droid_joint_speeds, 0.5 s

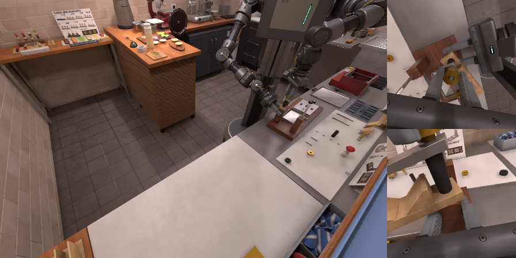R joints 40 16 -78 80 -7 -8 44, 548 100 978, 42 83 -37, 89 -45 1, 32. L joints 99 9 -117 88 -65 10 -74, 547 98 1091, 0 0 -100, -89 -46 0, 27. Torso joints 936. Base. Camera 1437 -86 1580, -65 -27 -71, -39 92 0

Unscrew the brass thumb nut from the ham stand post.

[0.00, 0.00, 0.00, 0.00, 0.00, 0.00, 0.00, 0.80, -0.09, 0.03, 0.16, -0.02, -0.15, -0.10, 2.15, 1.00, 0.001, 0.000, 0.000, 0.000]
